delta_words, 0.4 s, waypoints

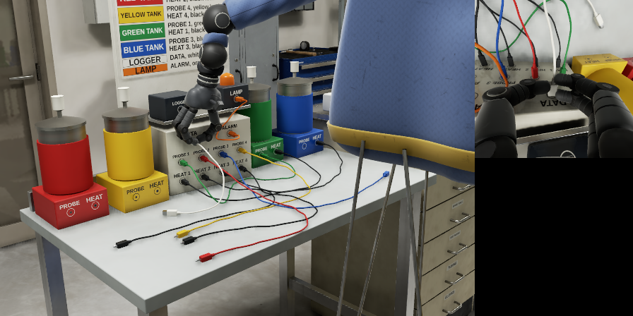R -140 413 1575, -26 96 8, -80 -16 -58, 6, tips 0 -17 159, 15 10 161, -15 14 161. Base. Camera 575, -1 28 96, 100 3 0

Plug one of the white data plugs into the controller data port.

R right 1 down 1 near 1 open 15t500493499i500512499m500509499 B500500500
